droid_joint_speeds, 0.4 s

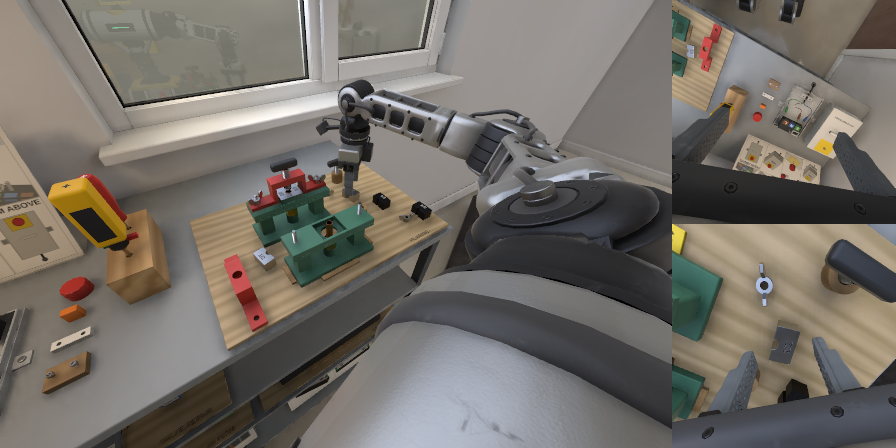R joints 50 72 -44 84 -102 95 -20, 428 -488 59, 0 0 -100, 45 -89 0, 59. L joints 160 8 -146 50 -19 115 -157, 405 161 505, 0 0 -100, 0 100 0, 110. Torso joints 388. Base. Head -48 44. Camera 95 -61 425, 49 -53 -69, -74 -67 0

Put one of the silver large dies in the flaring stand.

[0.11, -0.01, -0.06, -0.02, 0.02, 0.08, -1.85, 0.46, 0.00, 0.00, 0.00, 0.00, 0.00, 0.00, 0.00, 0.00, 0.000, 0.000, 0.000, 0.000, 0.00, 0.00]
